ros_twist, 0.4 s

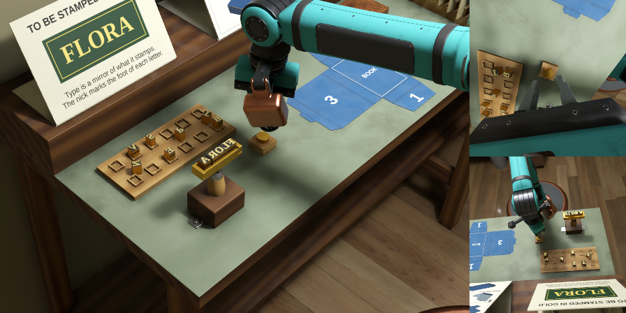R 597 -116 82, 0 0 -100, -98 -21 0, 36. Base. Camera 218 947 1059, 27 -67 -69, -91 -41 3

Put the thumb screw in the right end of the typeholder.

twist: {linear: {x: 0.000, y: 0.001, z: -0.020}, angular: {x: 0.00, y: 0.00, z: 0.02}}
gripper: {position: 0.036}
cmd_vel: {linear: {x: 0.000, y: 0.000}, angular: {z: 0.000}}
